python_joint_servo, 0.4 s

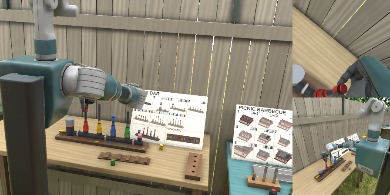R joints 66 18 -76 103 35 -94 75, 527 68 186, -7 -2 -100, 100 0 -7, 6, tips 17 32 124, 16 60 125, 7 45 62, -10 43 56, -22 42 51. Torso joints 820. Base. Camera -869 -568 745, 93 20 -30, 22 -97 5
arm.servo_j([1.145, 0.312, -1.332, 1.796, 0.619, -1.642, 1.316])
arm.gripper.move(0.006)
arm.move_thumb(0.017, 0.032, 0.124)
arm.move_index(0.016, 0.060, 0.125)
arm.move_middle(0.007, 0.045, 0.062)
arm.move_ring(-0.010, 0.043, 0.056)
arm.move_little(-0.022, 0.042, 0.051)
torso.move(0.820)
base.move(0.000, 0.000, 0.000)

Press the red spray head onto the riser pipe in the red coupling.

arm.servo_j([1.134, 0.314, -1.340, 1.789, 0.608, -1.629, 1.316])
arm.gripper.move(0.000)
arm.move_thumb(0.019, 0.058, 0.113)
arm.move_index(0.020, 0.036, 0.114)
arm.move_middle(0.007, 0.045, 0.063)
arm.move_little(-0.021, 0.042, 0.051)
